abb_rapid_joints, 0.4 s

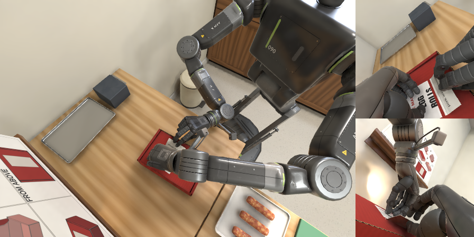R joints 67 7 -108 92 -34 -94 108, 537 62 957, 88 3 -47, 47 1 88, 6, tips 16 35 124, 24 54 125, 6 57 125, -10 43 56, -22 41 51. L joints 74 26 -69 66 85 -61 -26, 607 91 944, 0 -1 -100, -53 85 -1, 23, tips 18 -29 124, 21 -66 125, 4 -68 125, -12 -70 122, -27 -72 109. Torso joints 321. Base. Camera 638 251 1539, -22 -42 -88, -88 48 -1
T_ROB_R: MoveAbsJ [67.4,7.1,-108.3,92.2,-33.9,-94.4,108.2], vmax, fine, tool0;
T_ROB_R: g_MoveTo 5.7;
T_ROB_R: Set_thumb [15.8,34.9,124.2];
T_ROB_R: Set_index [23.5,54.3,125.0];
T_ROB_R: Set_middle [5.9,56.9,124.6];
T_ROB_R: Set_ring [-10.0,42.9,55.8];
T_ROB_R: Set_little [-21.8,41.4,50.8];
T_ROB_L: MoveAbsJ [73.8,26.1,-68.6,66.0,85.3,-61.0,-25.5], vmax, fine, tool0;
T_ROB_L: g_MoveTo 22.8;
T_ROB_L: Set_thumb [17.7,-29.0,123.6];
T_ROB_L: Set_index [21.5,-66.0,125.1];
T_ROB_L: Set_middle [4.0,-67.7,124.5];
T_ROB_L: Set_ring [-12.3,-70.1,121.7];
T_ROB_L: Set_little [-27.2,-71.6,109.0];
Set_torso [320.6];
Set_base [0.0,0.0,0.0];

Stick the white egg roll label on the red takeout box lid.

T_ROB_R: MoveAbsJ [67.5,7.4,-108.3,93.2,-34.0,-94.8,107.8], vmax, fine, tool0;
T_ROB_R: g_MoveTo 0.0;
T_ROB_R: Set_thumb [12.9,42.5,121.3];
T_ROB_R: Set_index [23.6,53.8,125.0];
T_ROB_R: Set_middle [5.9,56.8,124.6];
T_ROB_R: Set_ring [-10.1,43.2,55.6];
T_ROB_R: Set_little [-21.5,41.4,50.8];
T_ROB_L: MoveAbsJ [73.2,26.0,-68.8,65.5,85.0,-60.7,-25.9], vmax, fine, tool0;
T_ROB_L: g_MoveTo 28.5;
T_ROB_L: Set_thumb [15.0,-25.9,124.4];
T_ROB_L: Set_index [21.4,-68.5,125.8];
T_ROB_L: Set_middle [4.0,-69.1,125.1];
T_ROB_L: Set_little [-27.2,-71.5,109.0];
